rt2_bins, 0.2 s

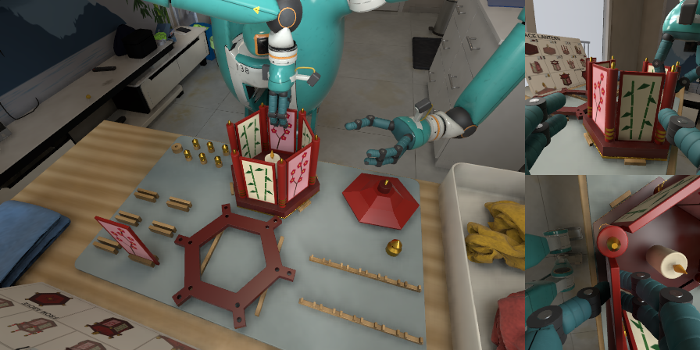R 269 102 931, 8 0 -100, 100 -1 8, 0, tips 0 -8 145, 12 7 147, -12 8 146. L 302 296 935, 50 -86 0, -86 -50 0, 89, tips 0 54 145, 12 -53 146, -12 -53 147. Base. Camera 796 265 1340, -62 -27 -74, -33 94 -7

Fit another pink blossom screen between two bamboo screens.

0 128 128 125 128 128 128 255 128 128 128 128 128 128 128 128 128 128 128 128 128 128 128 74 128 128 128 128 128 128 128 128 128 128 128 128
